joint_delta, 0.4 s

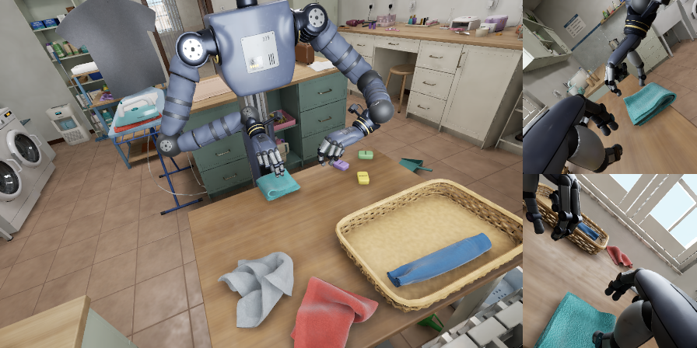R joints 13 36 -73 134 -32 -88 75, 361 -88 81, 33 0 -94, 94 0 33, 55, tips 15 12 124, 24 82 125, 6 82 125, -10 41 66, -22 39 59. L joints 23 38 -38 100 99 -63 -68, 429 73 98, -1 -42 -91, 3 91 -42, 20, tips 15 -30 124, 24 -65 125, 6 -64 125, -10 -40 66, -22 -39 59. Torso joints 817. Base. Camera 1017 -300 584, -78 19 -59, 34 93 -15

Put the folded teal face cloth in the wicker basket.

R417517400455194524613510t500494500i500506500m500506500r500500499l500500500 L500500500500500500500499t500500500i500500500m500500500r500500500l500500500 B500500500
